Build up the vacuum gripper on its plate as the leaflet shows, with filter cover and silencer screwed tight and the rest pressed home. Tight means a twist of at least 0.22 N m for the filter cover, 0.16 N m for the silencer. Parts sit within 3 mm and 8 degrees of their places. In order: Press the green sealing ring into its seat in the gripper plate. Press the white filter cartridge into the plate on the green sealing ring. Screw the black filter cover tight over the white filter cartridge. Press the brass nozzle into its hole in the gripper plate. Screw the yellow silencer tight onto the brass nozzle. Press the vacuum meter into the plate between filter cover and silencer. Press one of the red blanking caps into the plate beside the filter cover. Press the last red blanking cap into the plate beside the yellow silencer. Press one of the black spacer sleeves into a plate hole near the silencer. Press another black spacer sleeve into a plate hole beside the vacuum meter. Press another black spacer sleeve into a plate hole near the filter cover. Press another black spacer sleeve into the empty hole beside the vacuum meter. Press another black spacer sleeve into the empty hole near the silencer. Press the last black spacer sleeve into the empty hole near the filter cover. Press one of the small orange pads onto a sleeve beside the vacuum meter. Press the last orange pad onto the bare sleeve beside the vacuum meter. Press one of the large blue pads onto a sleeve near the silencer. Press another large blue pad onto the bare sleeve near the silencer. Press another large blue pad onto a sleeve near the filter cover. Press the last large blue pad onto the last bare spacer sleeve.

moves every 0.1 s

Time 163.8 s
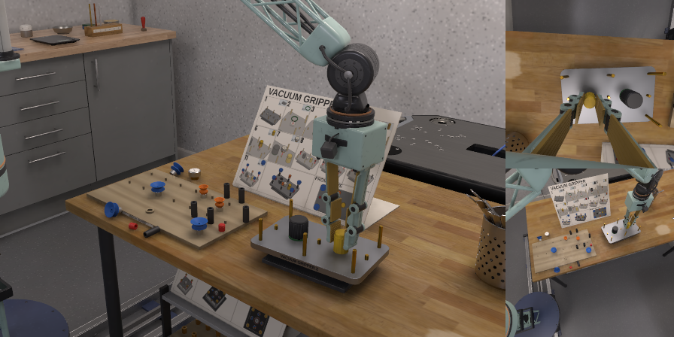C522 R545640514502600502436500576030e451492547

R500501500500542499500
R500501500500542500500
R500501500500542500500
R500501500500539500500
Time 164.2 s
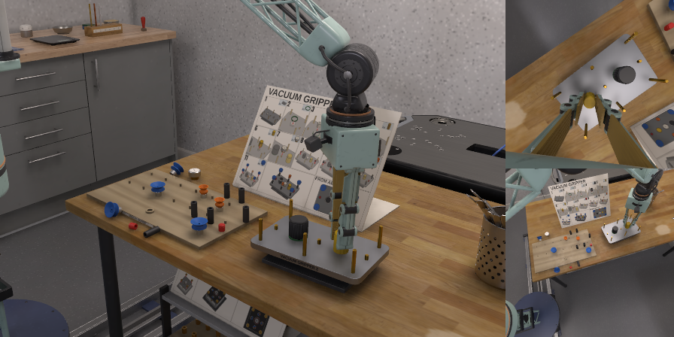C522 R545640514502600500491500600030e451491546

R500501500500525500500
hold
hold
hold
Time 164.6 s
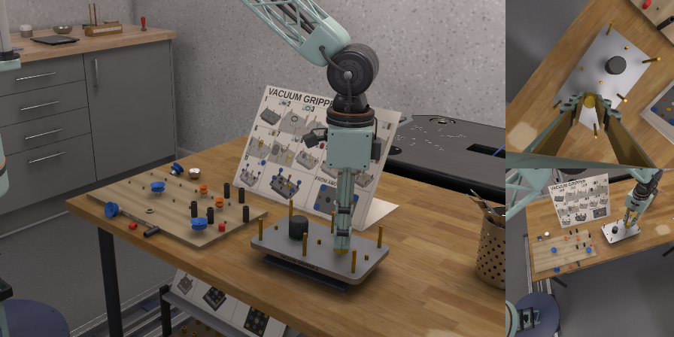C522 R545640514502600500514500599030e451492546

hold
R500500500500500500514
R500500500500500500512
hold
hold
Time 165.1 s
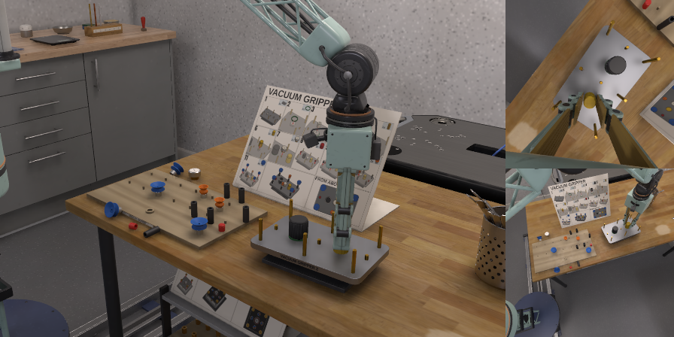C522 R545640514502600500514500599042e451492546

hold
hold
R500500500500497500500
R500500500500483500500
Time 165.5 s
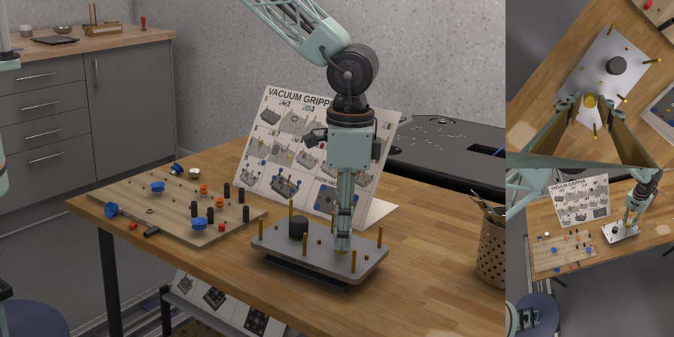C522 R545640514502600500510500600042e451492546

R500500501500467500500
R500500501500459499500
R500500500500458499500
R499499499500458500500
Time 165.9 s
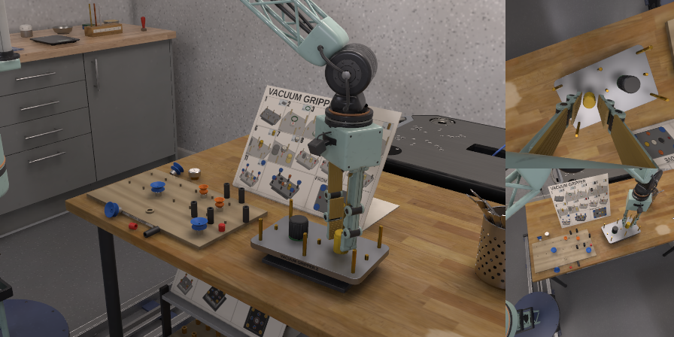C522 R545640515503600501453500589042e451491547

R500500500500458500500
R500500500500458500500
R500500500500459500500
R500500500500459500500
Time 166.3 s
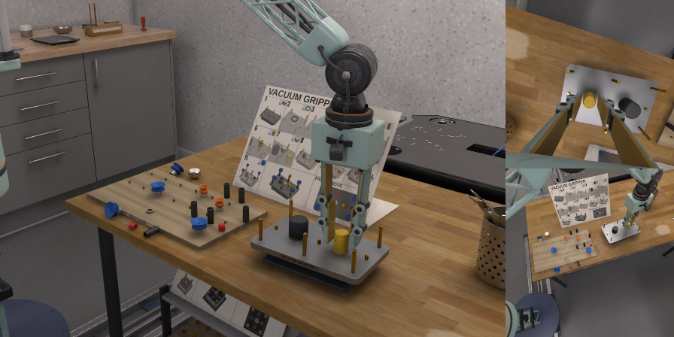C522 R545640514502600502415500552042e451491546

R500500500500458500500
R500500500500458500500
R500500500500458500500
R500500500500458500500
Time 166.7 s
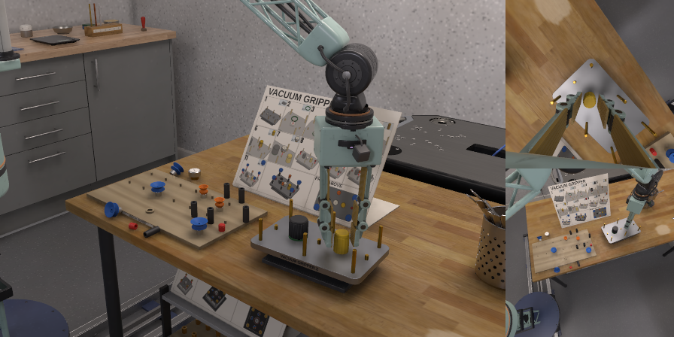C522 R545640514500600503401500486042e451491546

R500500500500458500500
R500500500500459500500
R500500500500459500500
R500500500500458500500
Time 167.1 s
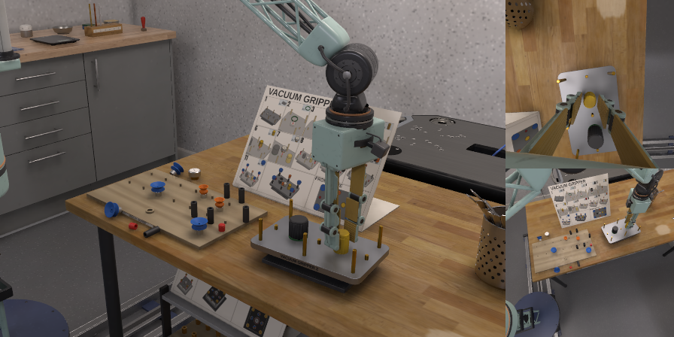C522 R545640514499600502421500438042e451491546

R500500500500458500500
R500500500500458500500
R500500500500459500500
R500501500500459500500
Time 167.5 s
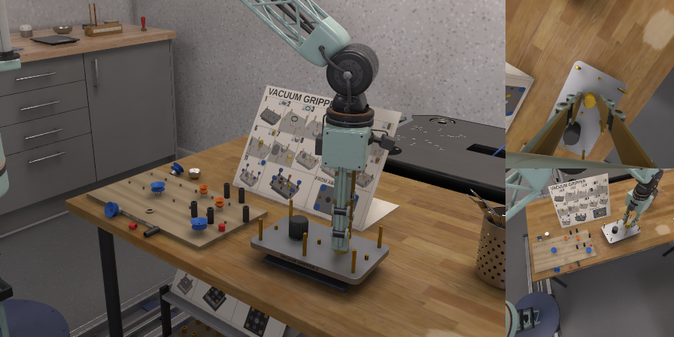C522 R545640514497600501478500402042e451491546

R500500500500458500500
R500500500500458499500
R500500500500458499500
R500500500500459500500
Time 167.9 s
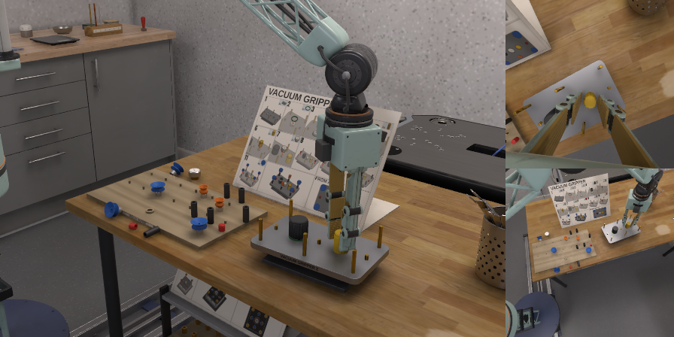C522 R545640515498600500539500408042e451491546

R501500500499458500500
R500500500499458500500
R500499500500458500500
R500500500500466500500
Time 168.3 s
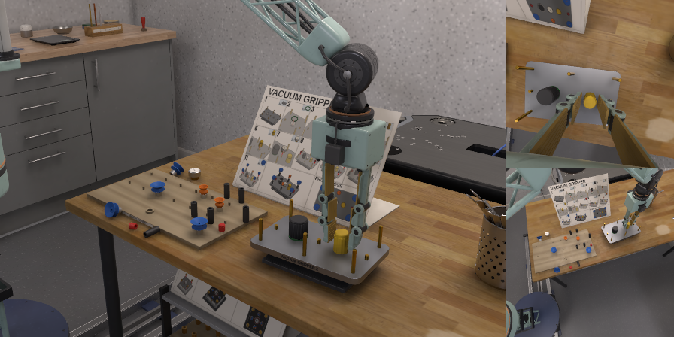C522 R545640515499600498584500446042e451491547

R500500500500482500500
hold
hold
hold
R500500500500501500476
